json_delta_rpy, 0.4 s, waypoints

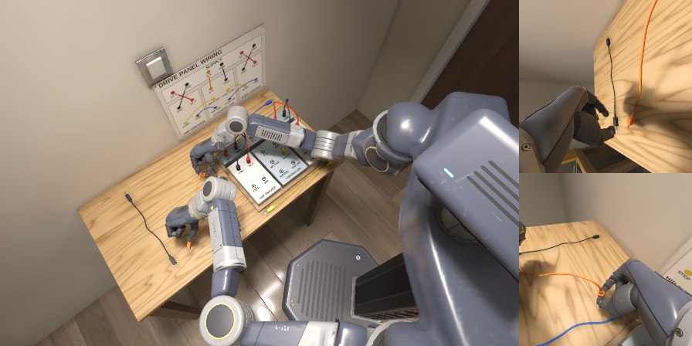R 598 -215 56, -1 44 -90, 100 2 0, 1, tips 15 35 125, 16 57 126, 7 45 64, -10 42 57, -22 41 51. L 589 9 77, 2 53 -85, -100 9 3, 10, tips 15 -29 124, 15 -65 126, 6 -43 74, -10 -40 66, -21 -39 59. Base. Camera 291 195 957, 12 -44 -89, -98 -20 -3

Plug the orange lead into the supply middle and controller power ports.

{"right": {"position": {"x": -15.8, "y": 0.8, "z": -6.1}, "rotation": {"roll": 8.2, "pitch": 0.6, "yaw": -3.3}, "thumb": {"thumb_x": 0.7, "thumb_y": 9.0, "thumb_z": -2.4}, "index": {"index_x": 1.5, "index_y": -9.3, "index_z": -2.9}, "middle": {"middle_x": 0.0, "middle_y": -1.1, "middle_z": 1.1}, "ring": {"ring_x": -0.2, "ring_y": -0.1, "ring_z": -0.2}, "little": {"little_x": 0.4, "little_y": -0.2, "little_z": 0.1}}, "left": {"position": {"x": -0.5, "y": -0.9, "z": -22.9}, "rotation": {"roll": 8.2, "pitch": -2.5, "yaw": 2.6}, "grip": 0.11, "thumb": {"thumb_x": 0.4, "thumb_y": -0.2, "thumb_z": 0.2}, "index": {"index_x": -0.2, "index_y": 0.3, "index_z": -0.1}, "middle": {"middle_x": -0.3, "middle_y": -0.2, "middle_z": -0.7}, "ring": {"ring_x": -0.1, "ring_y": 1.1, "ring_z": -1.6}, "little": {"little_x": 0.4, "little_y": 0.0, "little_z": -0.1}}, "base": {"forward": -0.2, "left": -0.3, "turn_left": 0.0}}
